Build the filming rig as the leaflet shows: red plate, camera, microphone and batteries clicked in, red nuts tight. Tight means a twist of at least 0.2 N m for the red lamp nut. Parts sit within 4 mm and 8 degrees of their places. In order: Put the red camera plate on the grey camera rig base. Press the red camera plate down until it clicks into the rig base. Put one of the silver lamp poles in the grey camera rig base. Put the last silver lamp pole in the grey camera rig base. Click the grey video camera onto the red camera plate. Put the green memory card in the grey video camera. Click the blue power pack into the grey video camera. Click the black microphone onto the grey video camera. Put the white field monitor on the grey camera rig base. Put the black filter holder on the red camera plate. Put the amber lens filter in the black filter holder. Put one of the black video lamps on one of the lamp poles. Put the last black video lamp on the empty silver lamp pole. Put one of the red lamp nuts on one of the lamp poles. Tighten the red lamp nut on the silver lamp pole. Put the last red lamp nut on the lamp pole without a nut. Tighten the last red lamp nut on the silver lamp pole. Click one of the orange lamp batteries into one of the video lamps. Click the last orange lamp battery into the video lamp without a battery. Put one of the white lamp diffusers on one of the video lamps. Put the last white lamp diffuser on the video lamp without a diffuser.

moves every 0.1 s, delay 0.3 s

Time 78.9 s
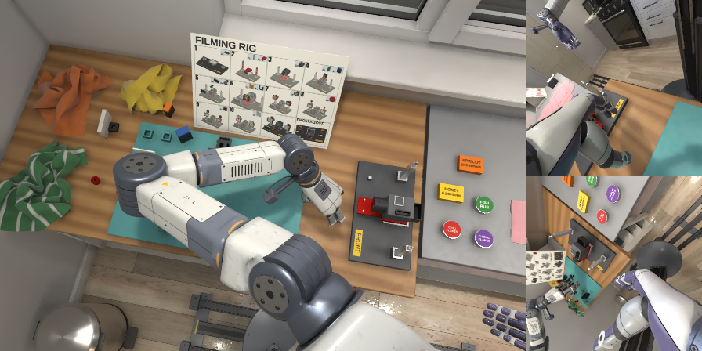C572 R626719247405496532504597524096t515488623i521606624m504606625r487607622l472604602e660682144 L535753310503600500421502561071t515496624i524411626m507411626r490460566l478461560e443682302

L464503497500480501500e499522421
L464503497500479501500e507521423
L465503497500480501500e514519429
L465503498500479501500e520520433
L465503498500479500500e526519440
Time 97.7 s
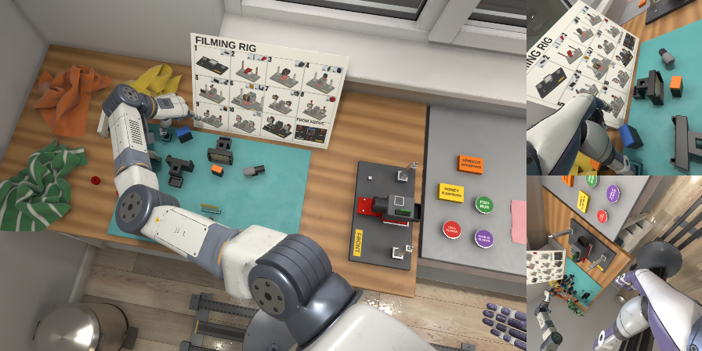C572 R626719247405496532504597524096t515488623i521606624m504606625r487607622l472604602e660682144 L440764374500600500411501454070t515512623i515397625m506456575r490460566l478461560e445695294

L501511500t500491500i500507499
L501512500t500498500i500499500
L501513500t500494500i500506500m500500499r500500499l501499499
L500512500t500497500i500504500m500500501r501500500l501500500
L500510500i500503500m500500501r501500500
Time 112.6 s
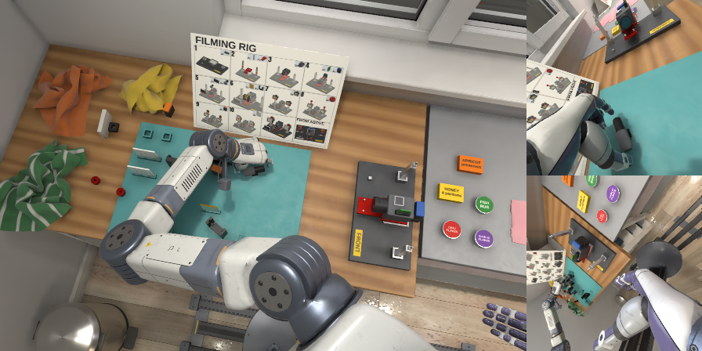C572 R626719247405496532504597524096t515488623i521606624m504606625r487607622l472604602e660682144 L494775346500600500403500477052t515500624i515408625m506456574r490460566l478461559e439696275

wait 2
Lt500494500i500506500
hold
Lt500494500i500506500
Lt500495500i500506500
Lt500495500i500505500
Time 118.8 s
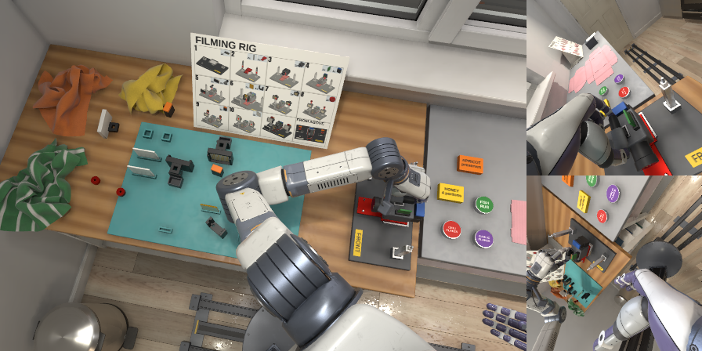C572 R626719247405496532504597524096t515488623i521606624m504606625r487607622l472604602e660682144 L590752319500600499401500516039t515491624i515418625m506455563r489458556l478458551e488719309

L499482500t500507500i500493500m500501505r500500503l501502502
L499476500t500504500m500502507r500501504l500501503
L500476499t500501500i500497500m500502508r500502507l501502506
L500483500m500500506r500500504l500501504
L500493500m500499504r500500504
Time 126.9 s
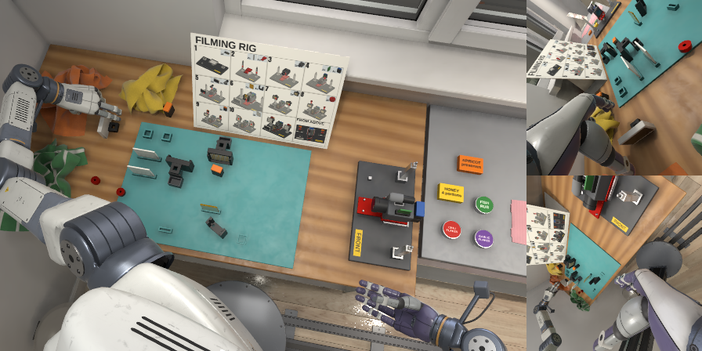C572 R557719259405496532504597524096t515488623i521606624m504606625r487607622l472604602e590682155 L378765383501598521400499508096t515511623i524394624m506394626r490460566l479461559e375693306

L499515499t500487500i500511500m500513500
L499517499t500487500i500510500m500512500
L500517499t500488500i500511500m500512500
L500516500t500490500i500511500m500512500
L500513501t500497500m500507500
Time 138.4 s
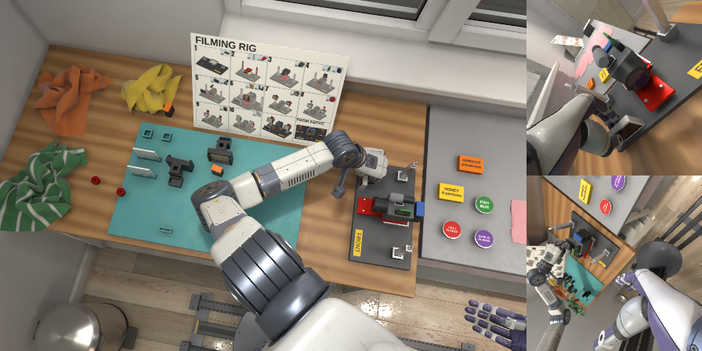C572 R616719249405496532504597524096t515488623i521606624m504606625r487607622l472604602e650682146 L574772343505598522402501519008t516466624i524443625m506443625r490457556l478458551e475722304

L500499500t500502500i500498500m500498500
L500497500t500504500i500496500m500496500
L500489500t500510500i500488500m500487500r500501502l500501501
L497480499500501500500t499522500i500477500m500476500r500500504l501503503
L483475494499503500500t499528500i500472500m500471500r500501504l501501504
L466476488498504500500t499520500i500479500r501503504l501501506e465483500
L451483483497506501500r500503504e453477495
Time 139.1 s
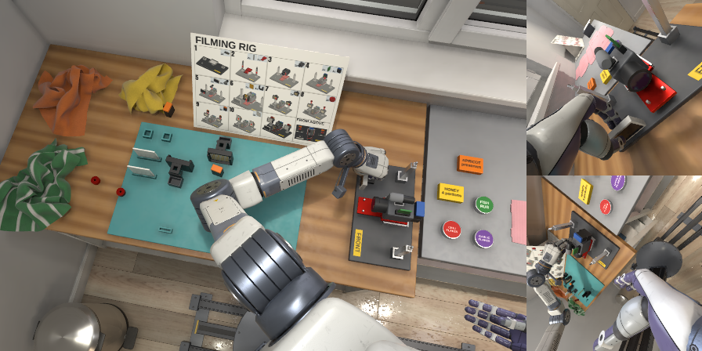C572 R616719249405496532504597524096t515488623i521606624m504606625r487607622l472604602e650682146 L574770343505598522402501519025t516474624i524434626m507434626r490457557l478459551e474721305

L445492480496507501500r500501504l500501504
L442497479496508502500r500499503
L442499478496508502500r500500502
L443499479497508502500r500500502l501500501e453462486
L442500479497508502500e458464482
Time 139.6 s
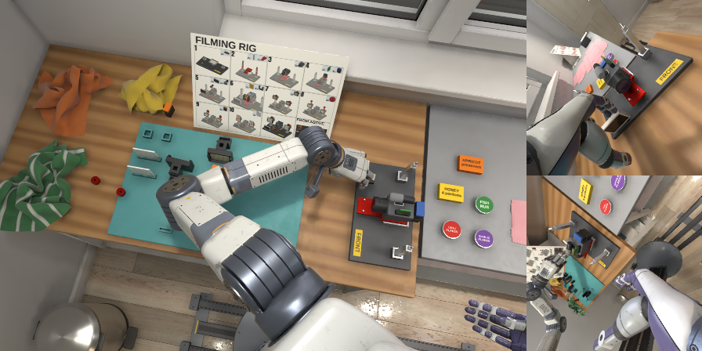C572 R616719249405496532504597524096t515488623i521606624m504606625r487607622l472604602e650682146 L555762335506598517404501528074t515498625i524409626m507409625r490460564l478461558e458713304

L443499479496508502500e463466478
L444498479496508502500e467468475
L444498480496508502500e471471471
L443498480497508502500e476483459
L441498481497508503500e483497447
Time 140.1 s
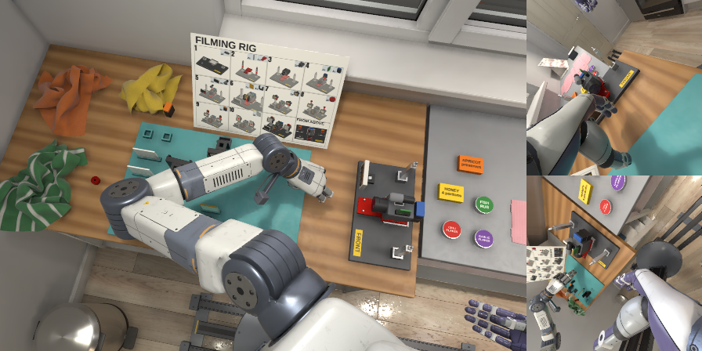C572 R616719249405496532504597524096t515488623i521606624m504606625r487607622l472604602e650682146 L527761324506599511409501540074t515498625i524409626m507409625r490460566l479461560e436695296

L441497482497508503500e491509440
L441498481497508503500e498514440
L443498479497508503500e504515444
L444500478496508503500e508515448
L444501478496508503500e512515453
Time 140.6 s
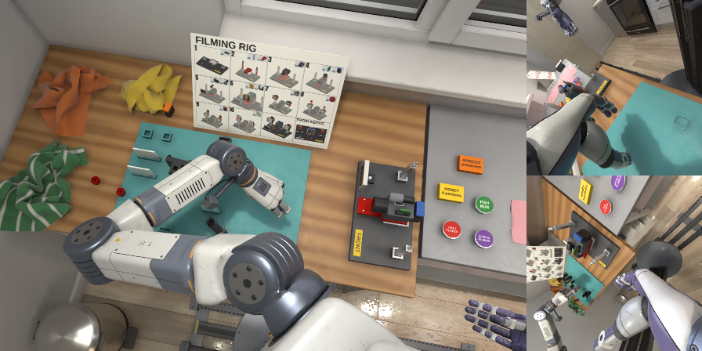C572 R616719249405496532504597524096t515488623i521606624m504606625r487607622l472604602e650682146 L497759314504600506415500553074t515498625i524409626m507409625r490460566l479461560e425690269

L449506481497507503500e514516462
L456510485498505503500e515516471
L473515491e511513485
L488516496e507510495
L498512499e504507501
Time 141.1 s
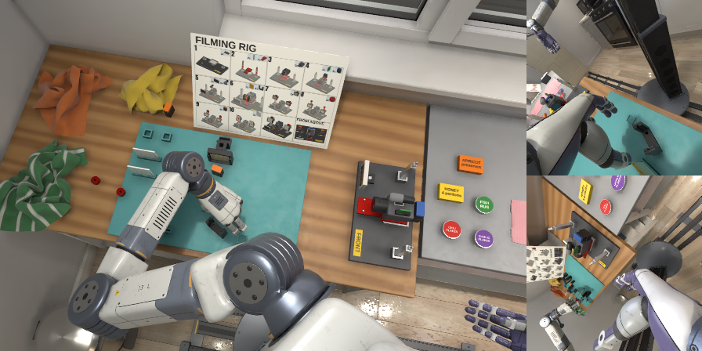C572 R616719249405496532504597524096t515488623i521606624m504606625r487607622l472604602e650682146 L472760304501600501422500563074t515498625i524409626m507409625r490460566l479461560e430696247

L501506500499500501500
hold
hold
L500500500
L500504500
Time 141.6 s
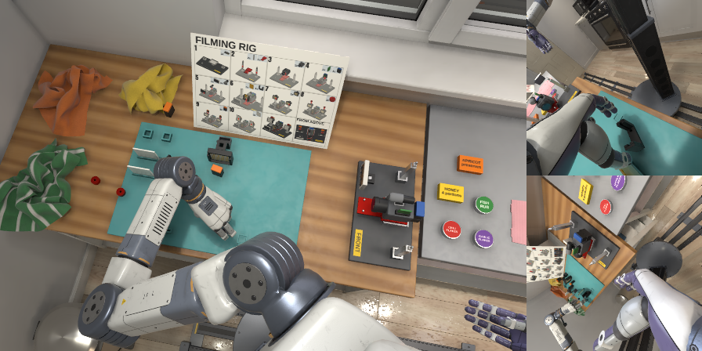C572 R616719249405496532504597524096t515488623i521606624m504606625r487607622l472604602e650682146 L468765303500600500423500564074t515498625i524409626m507409625r490460566l479461560e432699246

L500512499
L500518498
L500518498
L500514499
L500510500
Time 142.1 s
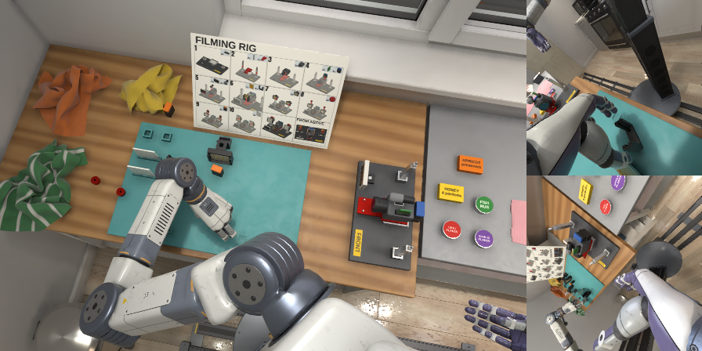C572 R616719249405496532504597524096t515488623i521606624m504606625r487607622l472604602e650682146 L468767303500600500423500564074t515498625i524409626m507409625r490460566l479461560e433700246

L500506500
hold
hold
hold
Lt500496500i500503500m500505500
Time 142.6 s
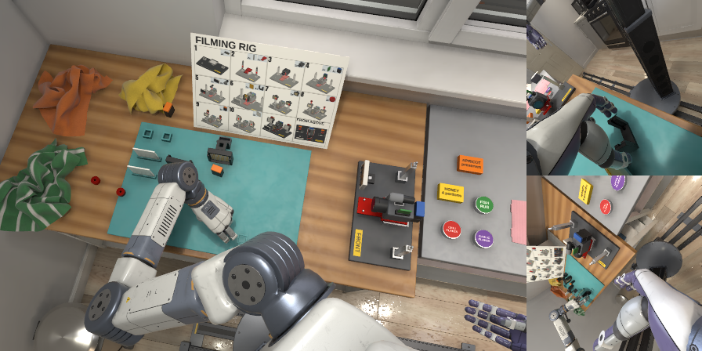C572 R616719249405496532504597524096t515488623i521606624m504606625r487607622l472604602e650682146 L468773302500600500423500564074t515498625i524409626m507409625r490460566l479461560e434702247

hold
Lt500496500i500503500m500505500
Lt500496500i500503500m500505500
Lt500496500i500504500m500505500
Lt500496500m500505500
Lt500496500i500504500m500505500
Lt500496500i500504500m500505500
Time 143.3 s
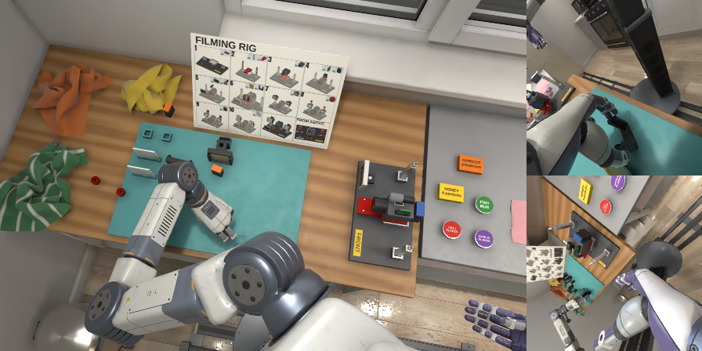C572 R616719249405496532504597524096t515488623i521606624m504606625r487607622l472604602e650682146 L468773302500600500423500564065t515493625i524413626m507415626r490460566l479461560e434702247

Lt500501500i500504500m500500499
Li500504500
Li500505500
Li500505500
Lt500495500i500501500m500501501
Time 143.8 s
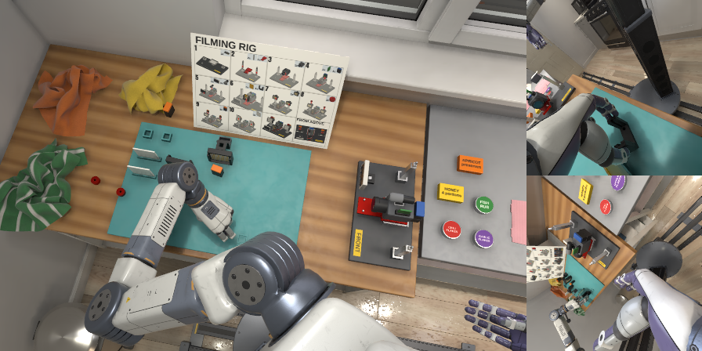C572 R616719249405496532504597524096t515488623i521606624m504606625r487607622l472604602e650682146 L468773302500600500423500564056t515491625i524419626m507420626r490460566l479461560e434702247

Lt501489499i499502499m500504500r500500498l500500498
Lt501483499i499505499m500507499r500500497
Li499507499l501500497
Lt501485499i499510499m499508499r500500497
Lr500500497l501499497
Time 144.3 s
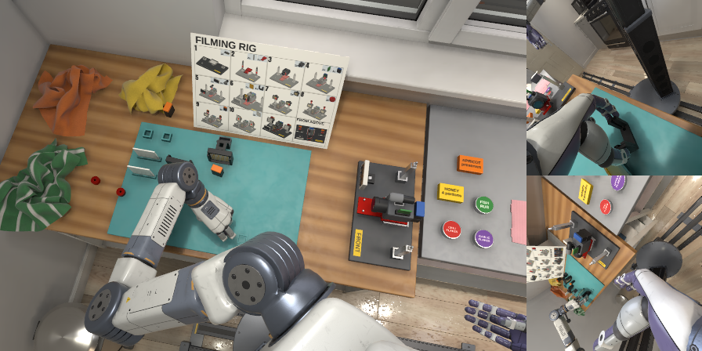C572 R616719249405496532504597524096t515488623i521606624m504606625r487607622l472604602e650682146 L468773302500600500423500564055t515490624i524421626m507420625r490460566l479461559e434702247

hold
Li500509499r500500497l500500498
Lt500485498m500507498l500500498
Lr500499497l500500498
hold
Lr500499498l500499498
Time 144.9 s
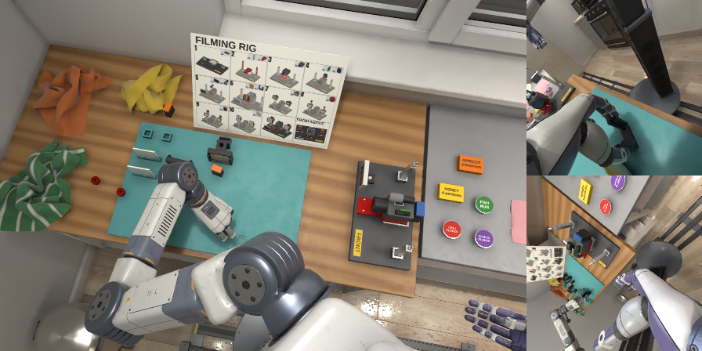C572 R616719249405496532504597524096t515488623i521606624m504606625r487607622l472604602e650682146 L468773302500600500423500564053t515489625i523421625m506421625r490460560l479460555e434702247

hold
L500498500
L501493500t501484499r499499499l500499499
L504481501500502500500
L509465502500506500500
L521457503500510500500
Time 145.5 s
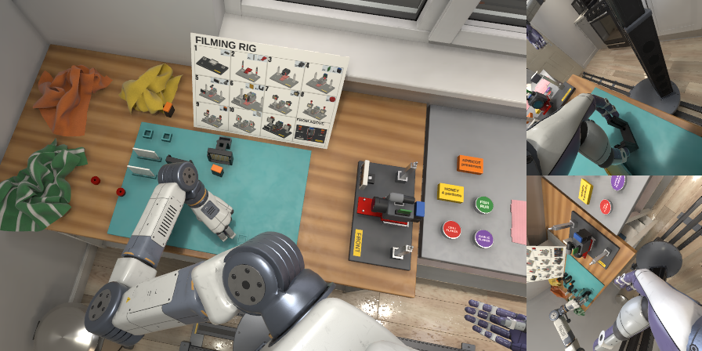C572 R616719249405496532504597524096t515488623i521606624m504606625r487607622l472604602e650682146 L468772302500600500423500564053t515490624i524422625m506421625r490459557l478459551e434701246

L535461505500514500500
L548473506500516500500
L556484508500517500500
L560491509499517499500e508511559
L561495509499517499500e511506568
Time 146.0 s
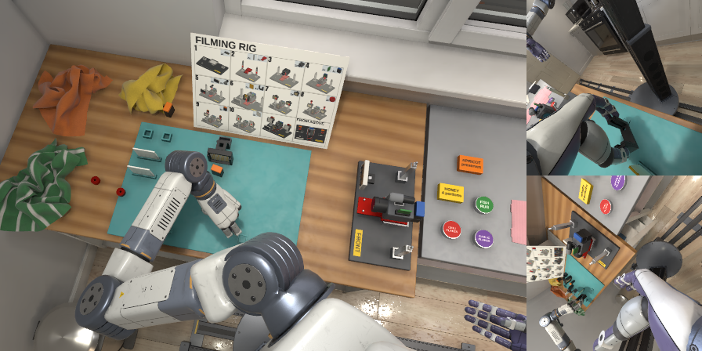C572 R616719249405496532504597524096t515488623i521606624m504606625r487607622l472604602e650682146 L478756304499600501433499574053t515490624i524422625m506421625r490458556l478458551e431699255

L560496508499517499500
L559497508500517499500e525504572
L558498509500517499500e532503571
L558499510500516500500e543508564
L560499510500516499500e552513556
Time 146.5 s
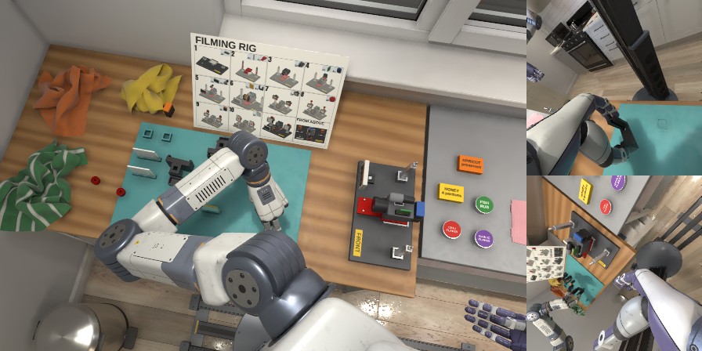C572 R616719249405496532504597524096t515488623i521606624m504606625r487607622l472604602e650682146 L504753307499600500454500589053t515490624i524422625m506421625r490458556l478458551e435702280

L561498508500517499500e559514549
L561498507500517499500e562509546
L561497508500517499500e566504542
L561498509500516499500e567498538
L560498509500517499500e568494532
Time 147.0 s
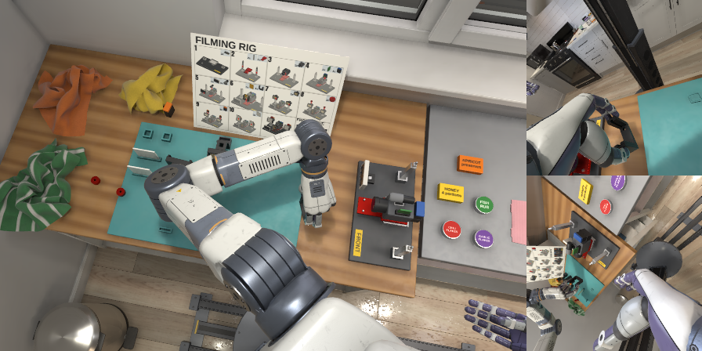C572 R616719249405496532504597524096t515488623i521606624m504606625r487607622l472604602e650682146 L532752312499600500481500598053t515490624i524422625m506421625r490458556l478458551e456707310

L556500508500515500500e565493524
L550504507500513499500e559493517
L537509505500509499500e543497508
L520513503
L507511501
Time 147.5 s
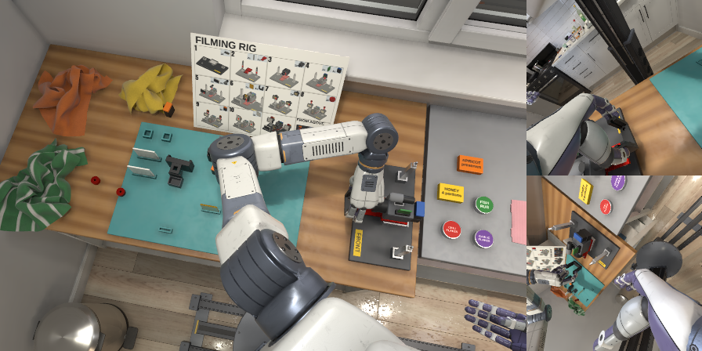C572 R616719249405496532504597524096t515488623i521606624m504606625r487607622l472604602e650682146 L563752317499600500510500599053t515490624i524422625m506421625r490458556l478458551e493706328

L500507500
L500502499500500500500
hold
hold
hold
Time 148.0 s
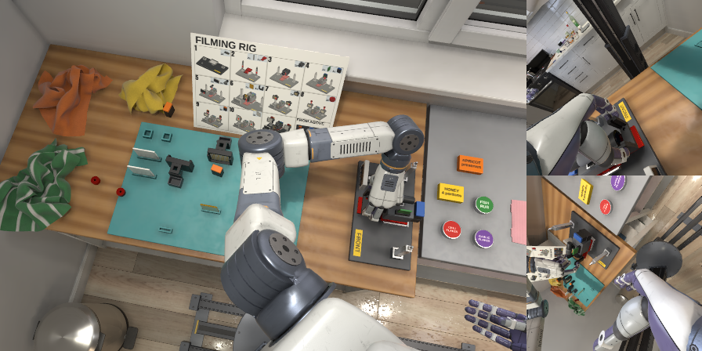C572 R616719249405496532504597524096t515488623i521606624m504606625r487607622l472604602e650682146 L570756318500600500516500599053t515490624i524422625m506421625r490458556l478458551e500706329

hold
L499500501
L498502502
L498503502500499499500
L498504502
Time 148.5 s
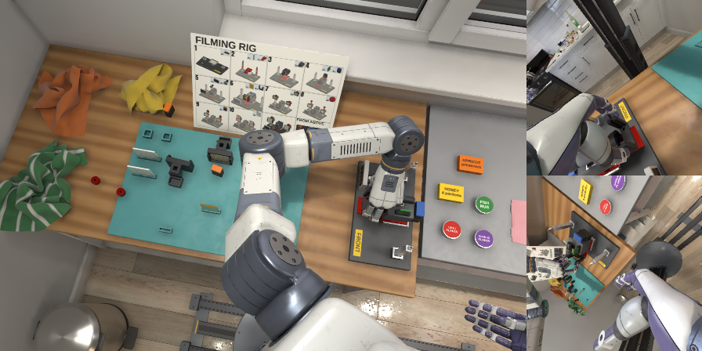C572 R616719249405496532504597524096t515488623i521606624m504606625r487607622l472604602e650682146 L571756318500600500516500599053t515490624i524422625m506421625r490458556l478458551e500706329

hold
hold
L500502500
L500504500
L500506500
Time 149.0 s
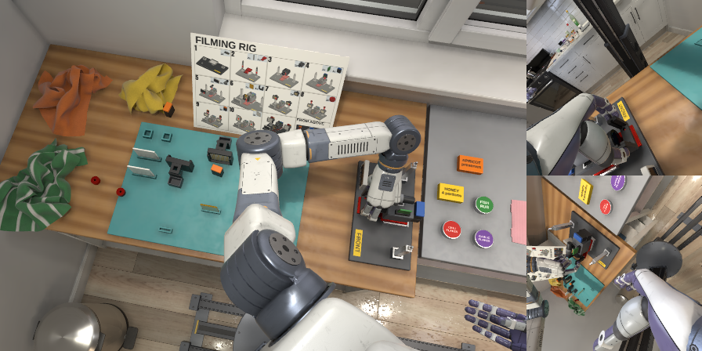C572 R616719249405496532504597524096t515488623i521606624m504606625r487607622l472604602e650682146 L570757318500600500515500599053t515490624i524422625m506421625r490458556l478458551e499706328

L500505500
L500505500
L500505500
L500505500
hold
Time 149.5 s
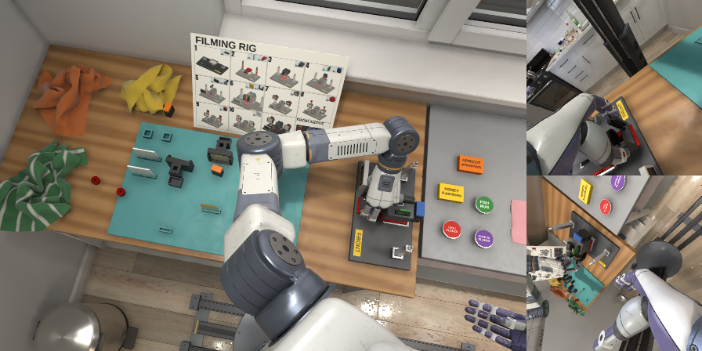C572 R616719249405496532504597524096t515488623i521606624m504606625r487607622l472604602e650682146 L570759318501600500515500599053t515489624i524421625m506421625r490458556l478458551e499707328

L500500500
hold
hold
hold
hold
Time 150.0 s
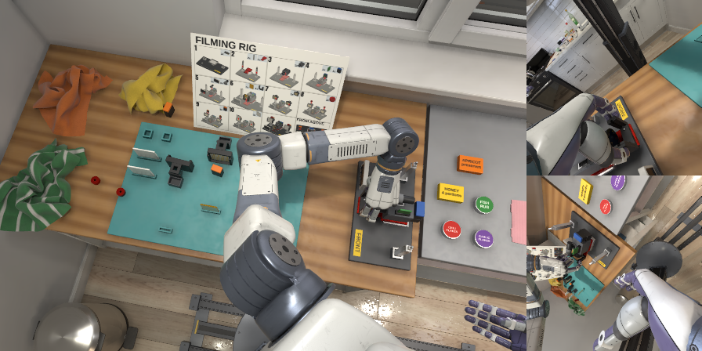C572 R616719249405496532504597524096t515488623i521606624m504606625r487607622l472604602e650682146 L570760318501600500516500599053t515490624i524422625m506421625r490458556l478458551e499707328

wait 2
Le500505496
Le501513489
Le503519482
Le505521479
Le506520478
Le506516482
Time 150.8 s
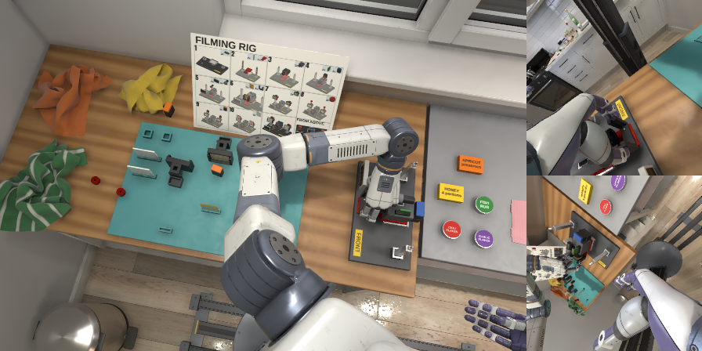C572 R616719249405496532504597524096t515488623i521606624m504606625r487607622l472604602e650682146 L570760318501600500515500599053t515489624i524422625m506421625r490458556l478458551e499709326

hold
hold
hold
L499500501t501491499i499505499m500504499r500499500
L499499500t500499500i500501500m500501500r500499500e497497504
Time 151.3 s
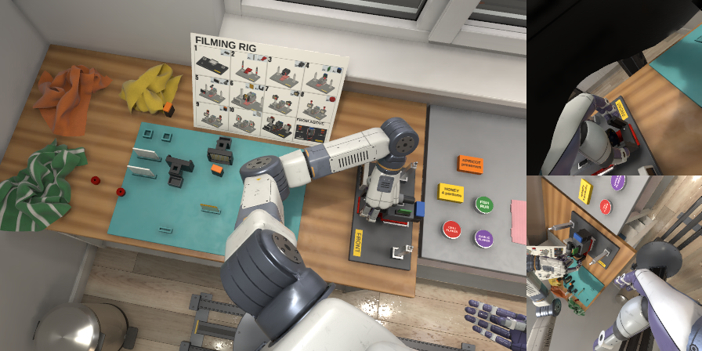C572 R616719249405496532504597524096t515488623i521606624m504606625r487607622l472604602e650682146 L570760318501600500515500599053t515490624i524422625m506421625r490458556l478458551e501717318

L499498500t500502500i500498500m500498500r500501500e497494507
L500496501t500504500i500496500m500496500r500501500e497492509
L500490501t500508500i500489500m500490500r500501502l500501501e497491510
L498483500500499500500t500506500m500491500r500500504l500502504e495492509
L484480500500494500500t500502500i500494500m500494500r500501504l500501503e479493506
L468482500500489500500i500499500r500501506l501501505
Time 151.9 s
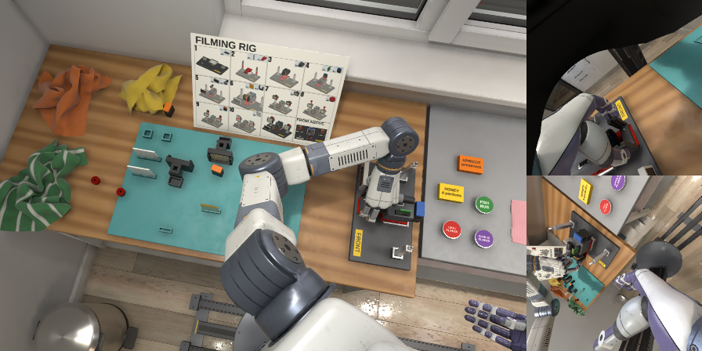C572 R616719249405496532504597524096t515488623i521606624m504606625r487607622l472604602e650682146 L569759318500600500515500599060t515493624i524418625m506418625r490459556l478458551e500715321

L454489500500484500500
L451496499500481500500t500499500r500500504l500500503
L451501499499480500500r500500502l500500502
L452502500499479500500r500500502l500500502
L453502500499480500500
